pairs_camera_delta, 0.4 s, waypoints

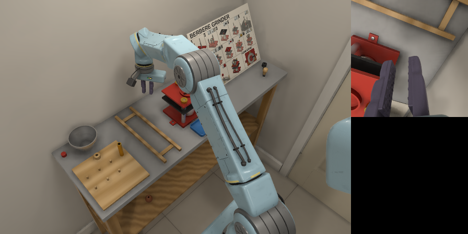R -116 -105 1074, -4 77 63, -98 -17 15, 18. Base. Camera 1705, 0 -67 -74

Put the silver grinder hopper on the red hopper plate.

position x=-114 y=+92 z=-30 rotation rx=-9.0 ry=-0.2 rz=+3.2 grip=-4 | base forward=+0 left=+0 turn_left=+0.0
